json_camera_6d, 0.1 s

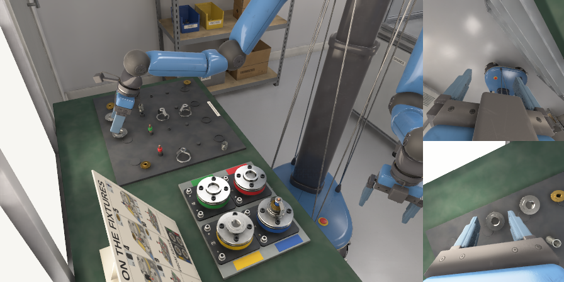R -310 -62 1018, -43 73 53, -19 -65 73, 63. L 447 174 812, -2 75 66, -87 -34 36, 94. Base. Camera 704, 2 -75 -66
{"right": {"position": [-0.310, -0.062, 1.018], "rotation": [-0.880, -0.216, -0.423, -0.192, -0.654, 0.732], "gripper": 0.063}, "left": {"position": [0.447, 0.174, 0.812], "rotation": [-0.494, 0.569, -0.658, -0.869, -0.343, 0.356], "gripper": 0.094}, "base": [0.000, 0.000, 0.000]}

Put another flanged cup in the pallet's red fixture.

{"right": {"position": [-0.311, -0.048, 1.030], "rotation": [-0.880, -0.216, -0.423, -0.192, -0.653, 0.732], "gripper": 0.063}, "left": {"position": [0.447, 0.174, 0.812], "rotation": [-0.494, 0.569, -0.658, -0.869, -0.343, 0.356], "gripper": 0.094}, "base": [0.000, 0.000, 0.000]}
